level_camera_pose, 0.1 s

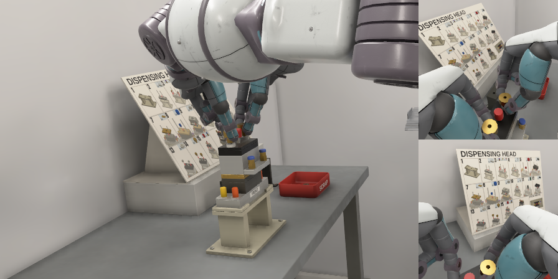R 53 170 1051, -40 91 -11, -28 -1 96, 10, tips 20 36 153, 24 77 155, 8 56 79. L 15 170 988, 39 91 12, 29 1 -96, 9, tips 22 -38 153, 23 -79 155, 9 -56 79. Camera 404, -2 18 98, 99 11 0
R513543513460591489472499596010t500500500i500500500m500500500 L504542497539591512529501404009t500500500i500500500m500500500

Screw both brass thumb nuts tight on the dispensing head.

R513543513463592485460499591010t501499500i500501500m500500501 L504542497537591517541501409009t499500500i500499500m500501501
